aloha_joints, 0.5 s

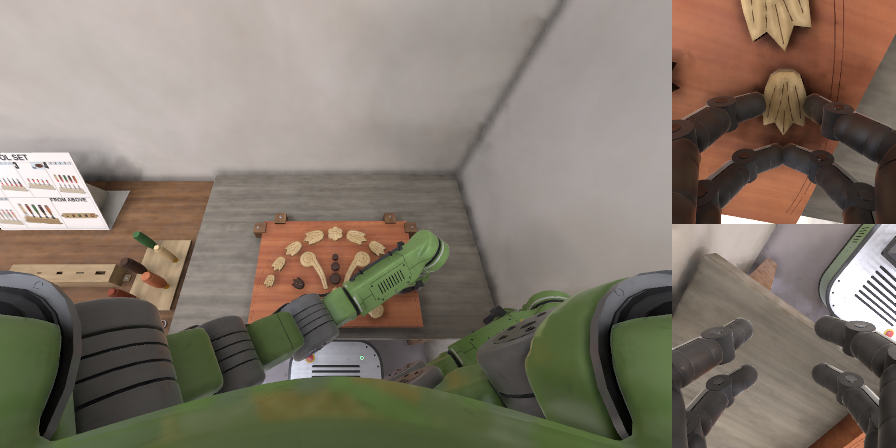R joints 65 -38 38 104 131 133 -61, 181 -415 82, 0 1 -100, -61 79 1, 39, tips 18 -27 147, 18 28 147, -18 27 147, -18 -27 147. L joints -58 13 23 58 143 116 -55, 324 -212 51, -2 -2 -100, 26 -97 1, 22, tips 18 19 146, 18 -19 146, -18 -6 141, -18 5 142. Torso joints 825. Base. Head 0 60. Camera 97 -3 835, 50 0 -87, 0 -100 0
[-1.017, 0.235, 0.399, 1.020, 2.496, 2.026, -0.964, 0.17, 0.018, 0.019, 0.146, 0.018, -0.019, 0.146, -0.018, -0.006, 0.141, -0.018, 0.005, 0.142, 1.133, -0.660, 0.672, 1.819, 2.285, 2.322, -1.073, 0.31, 0.018, -0.027, 0.147, 0.018, 0.028, 0.147, -0.018, 0.027, 0.147, -0.018, -0.027, 0.147, 0.825, 0.000, 0.000, 0.000, -0.001, 1.052]

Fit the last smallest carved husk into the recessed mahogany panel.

[-1.043, 0.222, 0.397, 1.033, 2.466, 2.006, -0.931, 0.05, 0.018, 0.002, 0.139, 0.018, 0.005, 0.136, -0.018, 0.004, 0.136, -0.018, -0.005, 0.137, 1.133, -0.660, 0.672, 1.819, 2.285, 2.323, -1.073, 0.31, 0.018, -0.027, 0.146, 0.018, 0.027, 0.147, -0.018, 0.027, 0.147, -0.018, -0.027, 0.147, 0.825, 0.000, 0.000, 0.000, -0.001, 1.052]
